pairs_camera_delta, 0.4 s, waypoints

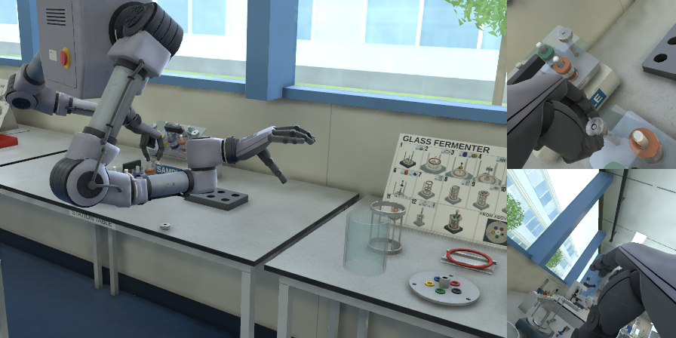R 99 -24 1285, 85 53 4, 52 -80 -29, 96, tips 15 -12 123, 26 105 124, 5 106 125, -16 106 122, -40 102 103. L -369 -42 2000, 0 96 28, -79 17 -58, 17, tips 14 -32 124, 22 -67 125, 5 -62 124, -12 -43 56, -28 -40 51. Base. Camera 1425, 3 -96 -27

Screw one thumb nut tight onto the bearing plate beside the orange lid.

R: position x=+0 y=+0 z=+0 thumb thumb_x=+0 thumb_y=+0 thumb_z=+0 index index_x=+0 index_y=+0 index_z=+0 middle middle_x=+0 middle_y=+0 middle_z=+0 ring ring_x=+0 ring_y=+0 ring_z=+0 little little_x=+0 little_y=+0 little_z=+0 | L: position x=+0 y=+1 z=+1 rotation rx=-0.4 ry=+15.2 rz=+4.3 grip=-15 thumb thumb_x=+5 thumb_y=-27 thumb_z=-11 index index_x=-2 index_y=+19 index_z=-6 middle middle_x=+0 middle_y=+10 middle_z=-4 ring ring_x=+0 ring_y=+1 ring_z=+0 little little_x=+0 little_y=+1 little_z=+1 | base forward=+0 left=+0 turn_left=+0.0
